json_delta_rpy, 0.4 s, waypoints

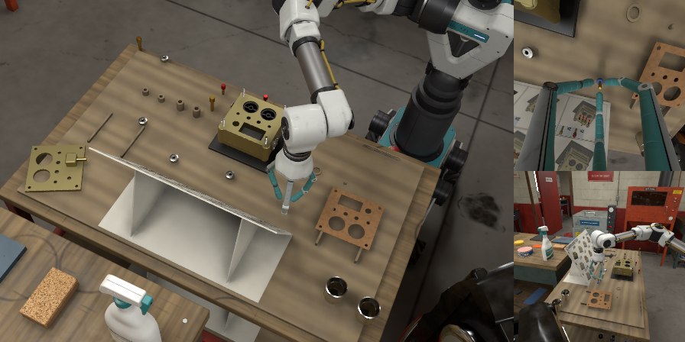R 753 -180 58, 0 0 -100, 16 99 -1, 25, tips 0 -19 200, 16 9 199, -16 10 199. Base. Camera 1451 65 1250, -51 -24 -83, -51 86 7

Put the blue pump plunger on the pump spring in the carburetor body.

{"arm": {"position": {"x": 0.3, "y": 0.1, "z": -2.9}, "rotation": {"roll": 0.0, "pitch": -0.1, "yaw": 0.0}, "grip": 0.09, "thumb": {"thumb_x": 0.0, "thumb_y": 5.2, "thumb_z": -0.7}, "index": {"index_x": -6.5, "index_y": -3.0, "index_z": -1.2}, "middle": {"middle_x": 5.2, "middle_y": -3.7, "middle_z": -1.2}}, "base": {"forward": -0.1, "left": -0.5, "turn_left": 0.0}}
